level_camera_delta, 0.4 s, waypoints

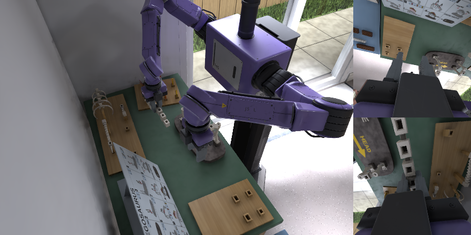R -121 812 805, 0 100 0, -88 0 -47, 18. L 34 671 471, 0 100 0, -47 0 89, 40. Base. Camera 1822, -3 74 68, 100 4 0

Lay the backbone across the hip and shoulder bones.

R662492514500500500482 L500500500 B500500500
